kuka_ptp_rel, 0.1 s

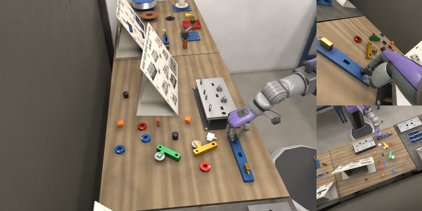R joints -9 83 25 -13 -48 21, 659 77 40, 0 0 -100, 99 -12 0, 9, tips 15 35 122, 23 60 122, 7 58 124, -8 28 67, -17 30 58. Torso joints 649. Base. Camera 1060 698 834, -12 -74 -67, -98 20 -5

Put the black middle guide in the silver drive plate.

PTP_REL {A1 0.00, A2 0.13, A3 -0.2, A4 0.02, A5 -0.13, A6 -0.04}
GRIP(0.0)
SET_ring({ring_x 0.1, ring_y 0.0, ring_z -1.0})
SET_little({little_x -0.2, little_y 0.7, little_z -1.2})
